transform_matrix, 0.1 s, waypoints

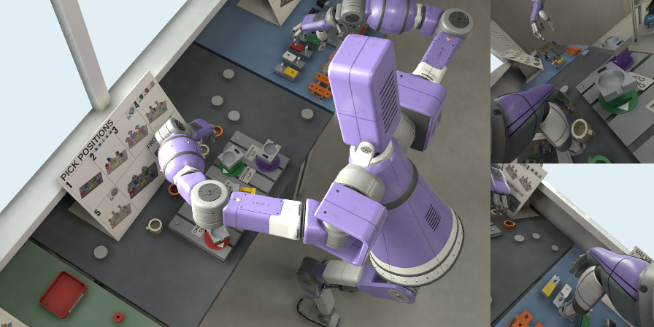R 439 -391 183, 0 0 -100, 98 18 0, 63, tips 15 8 125, 23 86 125, 6 86 126, -10 40 66. L 568 46 55, 0 0 -100, 13 99 0, 59, tips 15 -9 125, 24 -83 125, 6 -83 125, -10 -41 65. Base. Camera 32 742 1623, 22 -40 -89, -85 -52 2
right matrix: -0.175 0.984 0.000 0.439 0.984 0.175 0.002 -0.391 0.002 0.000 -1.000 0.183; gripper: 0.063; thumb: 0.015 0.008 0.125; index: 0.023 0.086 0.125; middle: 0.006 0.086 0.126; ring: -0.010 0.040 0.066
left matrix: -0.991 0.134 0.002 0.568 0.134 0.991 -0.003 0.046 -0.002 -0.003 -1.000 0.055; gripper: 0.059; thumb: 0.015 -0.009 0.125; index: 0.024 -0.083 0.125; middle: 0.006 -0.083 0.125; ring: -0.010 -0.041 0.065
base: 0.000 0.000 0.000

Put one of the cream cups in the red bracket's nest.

right matrix: -0.184 0.983 0.001 0.440 0.983 0.184 0.000 -0.391 0.000 0.001 -1.000 0.183; middle: 0.006 0.087 0.126
left matrix: -0.991 0.134 0.003 0.570 0.134 0.991 -0.004 0.047 -0.004 -0.003 -1.000 0.035; gripper: 0.052; thumb: 0.015 -0.015 0.124; index: 0.023 -0.079 0.125; middle: 0.006 -0.079 0.125
